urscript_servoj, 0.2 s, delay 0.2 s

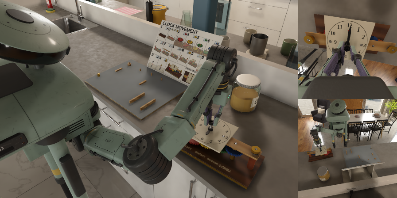R joints 92 110 -66 96 114 -110 -2, 578 -295 157, 1 0 -100, 25 -97 0, 16. Torso joints 620. Base. Camera 25 -621 719, 51 62 -60, 75 -66 -5
servoj([1.6110, 1.9186, -1.1497, 1.6787, 1.9838, -1.9185, -0.0406])
rq_move(222)
set_torso([0.620])
set_base([0.000, 0.000, 0.0000])

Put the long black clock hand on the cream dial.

servoj([1.6131, 1.9036, -1.1562, 1.6921, 1.9778, -1.9148, -0.0432])
rq_move(239)
